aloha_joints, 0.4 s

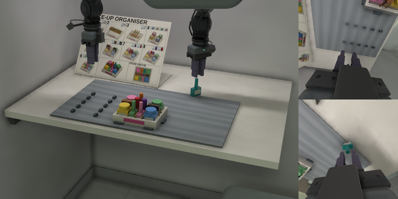R joints 74 30 -115 92 -58 -15 124, 419 -163 109, -1 0 -100, 46 -89 0, 24. L joints 86 45 -119 101 -59 -9 27, 431 269 172, -1 0 -100, -89 46 1, 24. Torso joints 582. Base. Camera -1319 312 767, 90 -14 -40, -14 -99 3
[1.493, 0.789, -2.085, 1.770, -1.023, -0.157, 0.476, 0.25, 1.288, 0.517, -1.999, 1.613, -1.010, -0.262, 2.163, 0.25, 0.582, 0.000, 0.000, 0.000]

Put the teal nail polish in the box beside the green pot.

[1.493, 0.789, -2.085, 1.770, -1.023, -0.157, 0.476, 0.25, 1.280, 0.510, -2.002, 1.602, -1.002, -0.264, 2.151, 0.25, 0.582, 0.000, 0.000, 0.000]
